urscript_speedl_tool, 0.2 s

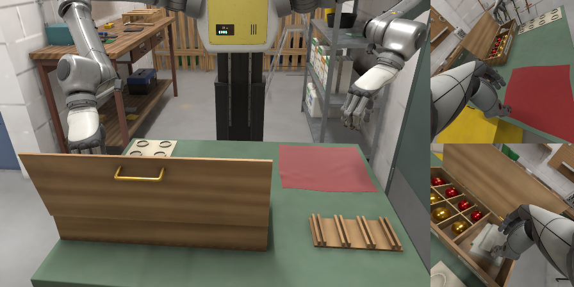R -274 411 661, 10 99 1, 14 0 -99, 36, tips 14 25 134, 25 77 135, 6 77 135, -11 77 131. L 370 376 822, 0 100 0, 85 0 53, 50, tips 13 -18 134, 25 -83 135, 6 -84 135, -11 -85 132. Base. Camera 539, -1 47 88, 100 3 0

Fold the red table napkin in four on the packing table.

speedl(in_tool([0.103, -0.055, 0.003, -0.03, -0.08, 0.08]), a=5) # right
rq_move(155) # right
set_thumb([0.000, -0.006, 0.000]) # right
set_index([0.000, 0.006, 0.000]) # right
set_middle([0.000, 0.010, 0.000]) # right
set_ring([0.000, 0.007, 0.000]) # right
speedl(in_tool([-0.003, 0.008, 0.020, 0.00, 0.01, -0.22]), a=5) # left
rq_move(127) # left
set_thumb([0.003, 0.005, 0.000]) # left
set_index([0.000, -0.005, 0.000]) # left
set_middle([0.000, 0.000, 0.000]) # left
set_ring([0.000, -0.006, 0.000]) # left
set_base([0.000, 0.000, 0.00])
